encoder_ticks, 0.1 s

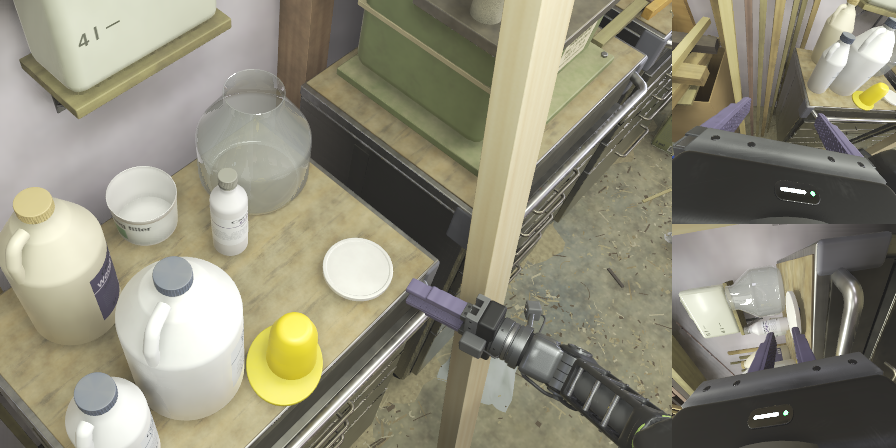R joints 11 -64 -108 114 43 56 125, -22 -619 54, 81 -57 -14, -17 1 -99, 28. L joints -15 -24 5 143 40 31 109, 374 -1 228, 42 -70 -57, -84 -54 3, 110. Torso joints 582. Camera 226 -75 1064, -10 -55 -83, -99 4 10
2168,1321,819,3341,2532,2686,3465,28,1882,1778,2102,3678,2497,2399,3284,110,582

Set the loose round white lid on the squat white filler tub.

2169,1336,815,3356,2555,2664,3495,28,1882,1778,2102,3678,2497,2399,3284,110,582
